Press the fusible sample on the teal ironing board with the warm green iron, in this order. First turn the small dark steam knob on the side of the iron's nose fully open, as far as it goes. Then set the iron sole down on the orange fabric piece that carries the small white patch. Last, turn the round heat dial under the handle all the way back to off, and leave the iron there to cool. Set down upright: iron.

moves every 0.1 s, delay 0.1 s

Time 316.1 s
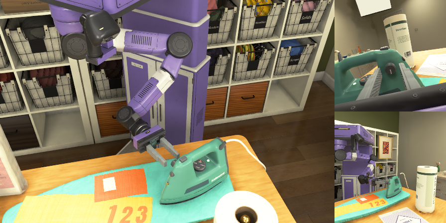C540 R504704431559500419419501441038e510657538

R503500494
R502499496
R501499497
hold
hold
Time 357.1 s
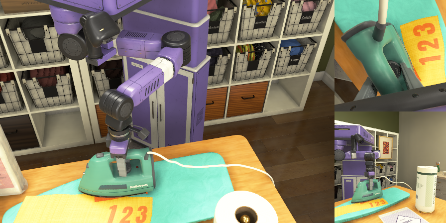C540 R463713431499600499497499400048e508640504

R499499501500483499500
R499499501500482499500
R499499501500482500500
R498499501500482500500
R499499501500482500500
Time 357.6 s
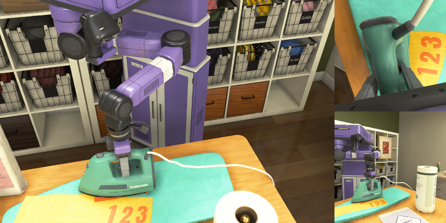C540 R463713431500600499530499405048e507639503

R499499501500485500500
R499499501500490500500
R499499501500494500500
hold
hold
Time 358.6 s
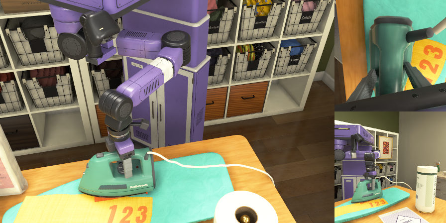C540 R463713431500600499545499411066e507639504

R499496501e499495499
R499494501e499493499
R500491501
R500487501
R500483501
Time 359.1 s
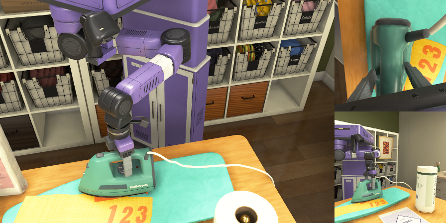C540 R463710432500600499545499411066e507636504

R500478500500500500505
R500473500
R499468501500500500513e498482501
R499464502e497479501
R499462502500500500509e497479502
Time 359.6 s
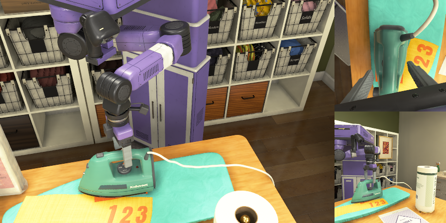C540 R463697431500600499545499411079e507630504

R498463501e496479501
R498464501500500500508e495479500
R498465501
R499467502500500500504
R500471501
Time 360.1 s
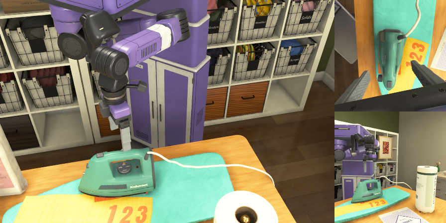C540 R463677432500600499545499411100e505619505

R500476501
R499481500e496488500
R499485500
R499490501
R498494501
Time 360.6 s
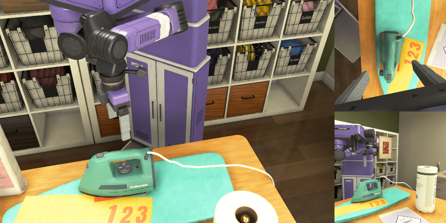C540 R463666432500600499545499411100e503612506

hold
hold
hold
hold
hold
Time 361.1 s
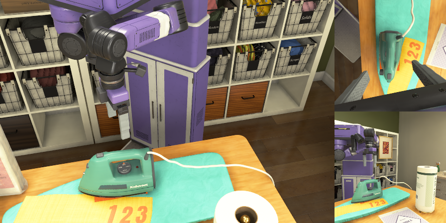C540 R463666432500600499545499411100e503612505

hold
hold
hold
hold
hold
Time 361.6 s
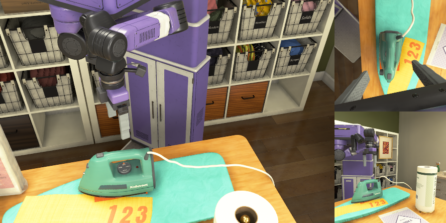C540 R463666432500600499545499411100e503612505

hold
hold
hold
hold
hold
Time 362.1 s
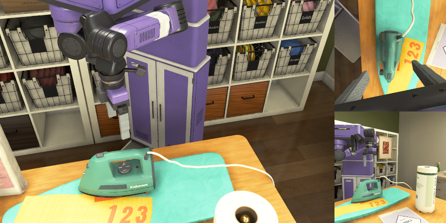C540 R463666432500600499545499411100e503612505

done
